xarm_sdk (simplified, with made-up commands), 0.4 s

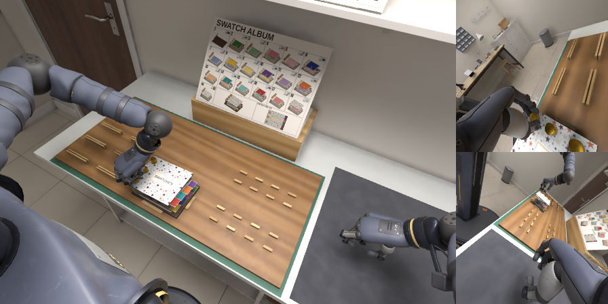R 465 -433 114, 0 0 -100, 0 100 0, 17, tips 17 24 107, 17 69 107, 6 43 74, -10 40 66, -21 39 60. L 363 212 88, 0 0 -100, 82 -58 0, 10, tips 15 -34 125, 24 -58 125, 6 -60 125, -10 -43 56, -22 -41 51. Base. Camera 92 -241 748, 58 29 -76, 48 -87 3
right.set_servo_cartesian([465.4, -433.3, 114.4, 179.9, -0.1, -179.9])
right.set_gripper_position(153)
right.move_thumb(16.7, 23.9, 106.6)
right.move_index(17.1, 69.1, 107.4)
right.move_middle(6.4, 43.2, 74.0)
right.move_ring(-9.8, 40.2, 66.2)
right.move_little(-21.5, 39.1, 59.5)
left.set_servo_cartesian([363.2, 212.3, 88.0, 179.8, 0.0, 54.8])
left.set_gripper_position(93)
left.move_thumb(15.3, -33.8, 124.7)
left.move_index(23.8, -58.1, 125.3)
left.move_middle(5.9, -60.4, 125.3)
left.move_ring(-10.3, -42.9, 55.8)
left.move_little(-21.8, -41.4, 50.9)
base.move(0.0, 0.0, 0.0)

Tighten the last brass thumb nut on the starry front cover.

right.set_servo_cartesian([465.0, -433.6, 114.6, 179.8, -0.1, -179.9])
right.set_gripper_position(154)
right.move_thumb(16.6, 23.3, 106.6)
right.move_middle(6.4, 43.4, 73.5)
right.move_ring(-9.8, 40.2, 65.5)
right.move_little(-21.1, 39.2, 58.8)
left.set_servo_cartesian([361.3, 213.1, 89.8, 179.8, 0.0, 55.0])
left.set_gripper_position(103)
left.move_thumb(15.3, -32.5, 124.8)
left.move_index(23.9, -59.3, 125.3)
left.move_middle(5.9, -62.4, 125.3)
left.move_ring(-10.1, -42.4, 55.8)
left.move_little(-21.4, -41.3, 50.8)
